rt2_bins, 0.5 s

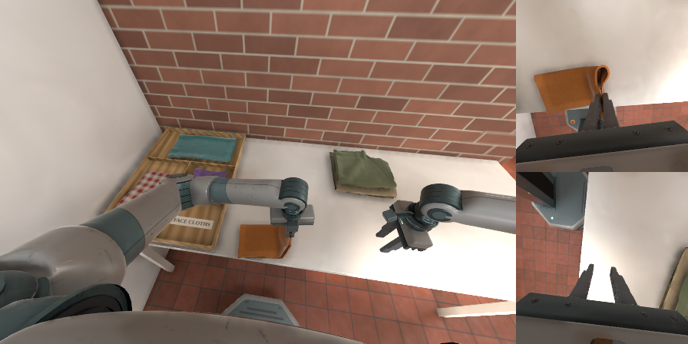R 409 -380 940, 0 0 -100, 100 0 0, 39. L 408 -70 915, 1 -9 -100, 11 -99 9, 6. Base. Head 8 50. Camera 132 7 1577, 63 9 -77, 14 -99 0

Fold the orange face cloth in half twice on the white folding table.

0 128 128 128 128 128 128 176 123 176 131 103 125 128 241 128 128 128 128 128
